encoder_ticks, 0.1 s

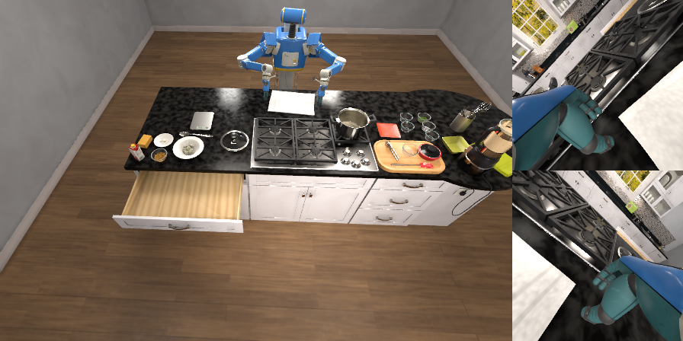R joints 67 59 -49 96 -123 82 -126, 664 -217 1023, -2 0 -100, 99 -13 -2, 47, tips 15 16 124, 21 77 126, 4 77 125. L joints 71 55 -51 79 66 -71 30, 719 218 1023, -2 0 -100, -99 13 2, 47, tips 15 -16 124, 21 -77 125, 4 -78 125. Torso joints 578. Base. Camera 2473 -220 2349, -61 -3 -79, -4 100 -1
2810,2720,1490,3141,650,2986,619,47,15,16,124,21,77,126,4,77,125,2854,2669,1467,2947,2799,1239,2394,47,15,-16,124,21,-77,125,4,-78,125,578,0,0,2048

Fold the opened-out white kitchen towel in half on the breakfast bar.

2816,2712,1486,3112,640,2966,603,47,15,15,124,21,78,126,4,78,125,2864,2651,1466,2908,2791,1254,2372,47,15,-16,124,21,-78,125,4,-78,125,579,0,0,2048
